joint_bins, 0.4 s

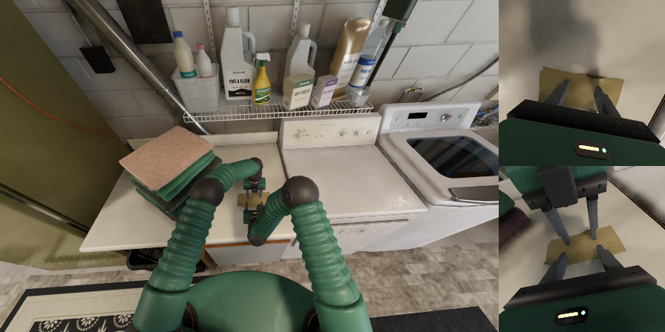R joints -13 62 21 121 30 -64 -19, 542 -24 22, 82 5 -57, 6 -100 0, 67. L joints -10 70 22 58 -25 56 34, 600 -23 20, 0 0 -100, 2 -100 0, 58. Torso joints 740. Base. Head 2 49. Camera 113 -25 837, 65 3 -76, 3 -100 -2

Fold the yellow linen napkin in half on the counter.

128 130 128 126 127 127 128 156 128 130 128 127 128 127 128 134 128 128 128 128 128 128
